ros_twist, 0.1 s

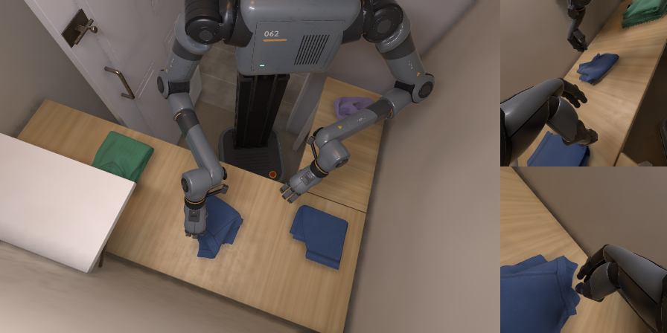R 506 -298 918, -3 -3 -100, 98 -18 -2, 6, tips 17 36 123, 25 58 124, 6 59 124, -14 59 121. L 403 43 945, -2 -2 -100, -56 83 0, 59, tips 17 -9 124, 27 -84 125, 6 -85 125, -16 -85 121. Base. Camera 634 -217 1887, -32 11 -94, 11 99 8

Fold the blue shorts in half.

right_twist: {linear: {x: -0.050, y: -0.035, z: -0.040}, angular: {x: 0.05, y: 0.00, z: 0.63}}
right_gripper: {position: 0.017}
right_thumb: {thumb_x: -0.001, thumb_y: -0.011, thumb_z: 0.001}
right_index: {index_x: 0.000, index_y: 0.000, index_z: 0.000}
right_middle: {middle_x: 0.000, middle_y: 0.012, middle_z: 0.000}
right_ring: {ring_x: -0.001, ring_y: 0.010, ring_z: 0.000}
left_twist: {linear: {x: 0.000, y: 0.000, z: 0.000}, angular: {x: 0.00, y: 0.00, z: 0.00}}
left_gripper: {position: 0.059}
left_thumb: {thumb_x: 0.000, thumb_y: 0.000, thumb_z: 0.000}
left_index: {index_x: 0.000, index_y: 0.000, index_z: 0.000}
left_middle: {middle_x: 0.000, middle_y: 0.000, middle_z: 0.000}
left_ring: {ring_x: 0.000, ring_y: 0.000, ring_z: 0.000}
cmd_vel: {linear: {x: 0.000, y: 0.000}, angular: {z: 0.00}}
